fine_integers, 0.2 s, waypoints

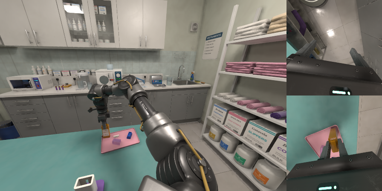R 598 -487 103, 0 0 -100, 62 -79 0, 24. L 445 442 263, 0 0 -100, 0 100 0, 110. Base. Head -64 20. Camera 91 -84 557, 41 -85 -34, -90 -44 0
59836,-48692,10303,-29691,-10266,-44,2356,44510,44189,26334,31,31403,-3,11000,0,0,0,-11205,3495

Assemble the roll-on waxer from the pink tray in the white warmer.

59719,-48646,10585,-29697,-10272,-44,0,44507,44196,26331,25,31400,-1,11000,-3,0,0,-11177,3496
